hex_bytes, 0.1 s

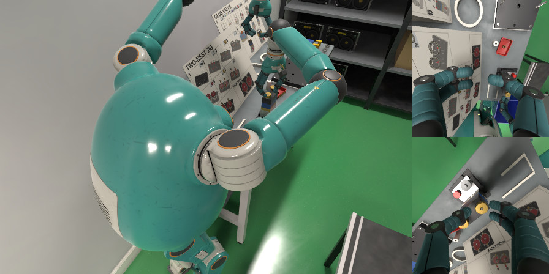R 219 622 875, -1 100 0, -95 -1 -32, 32, tips 0 -25 145, 12 24 147, -12 24 147. L 192 508 1097, -1 100 -1, 85 0 -52, 23, tips 0 21 129, 12 -19 130, -12 -19 130. Base. Camera 1619, -3 70 71, 100 4 0

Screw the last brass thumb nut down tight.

7FB80080D7ED7EC552C03800800800800800800800800800800800800800800800D2F800800800800800800800800800800800800
